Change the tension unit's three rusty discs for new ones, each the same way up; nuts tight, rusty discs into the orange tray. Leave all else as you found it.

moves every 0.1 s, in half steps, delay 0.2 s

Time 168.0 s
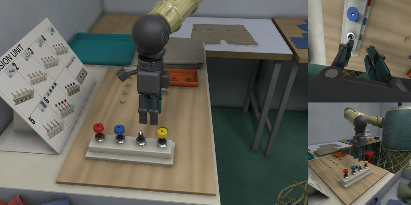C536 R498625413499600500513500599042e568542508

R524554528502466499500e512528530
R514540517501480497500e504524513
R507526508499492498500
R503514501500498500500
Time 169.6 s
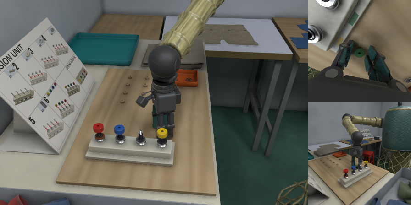C536 R506649424500600500476500597042e571555518

hold
R502500499500500500476
hold
hold
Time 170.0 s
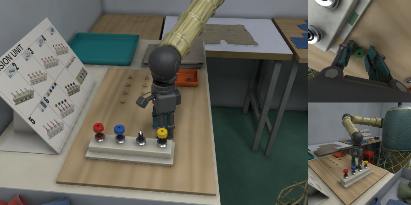C536 R506649424500600500476500597042e571555518

hold
hold
hold
R499488498500500500504
R499474498
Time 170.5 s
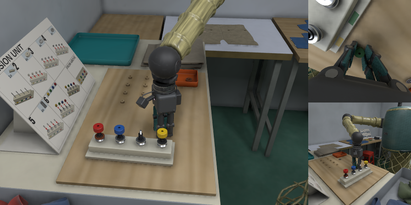C536 R506649424500600500476500597025e571555518

R499462498e503484503
R498458501e503484503
R494454496e502478499
R489446487e496476489
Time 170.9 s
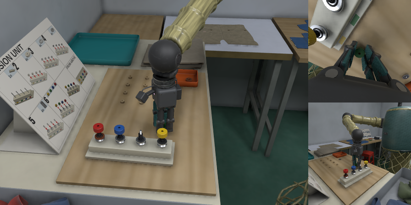C536 R506643423500600500476500597025e571552518

R479438469e489470472
R469434456e481470456
R462442449e479474448
R462456447e478484446
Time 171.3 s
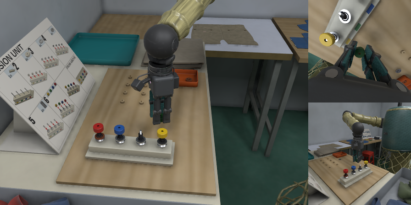C536 R502631419500600500476500597025e571547516

R462472447e477494444
R463488451e478502446
R470500459e481510454
R477506470
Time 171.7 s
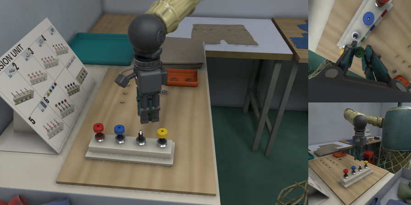C536 R494623408500600500476500597025e566543504

R487512481
R495512491
R499512496
R500508500
